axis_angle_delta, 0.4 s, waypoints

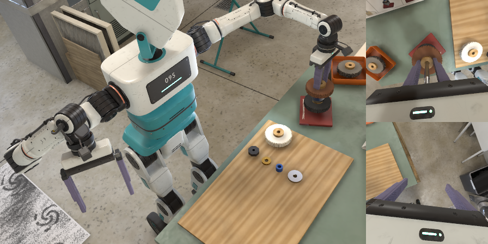R 367 -443 340, 31 -14 -94, -42 -91 0, 128. L 475 476 173, 0 0 -100, 0 -100 0, 41. Camera 982 -548 1166, -57 39 -72, 68 72 -15

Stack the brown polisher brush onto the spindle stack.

right position: 0.0 0.0 0.1; rotation: 0.44 0.54 0.72 0.4
left position: -0.1 0.0 0.0; rotation: 0.15 -0.86 0.49 0.5; gripper: 6.4
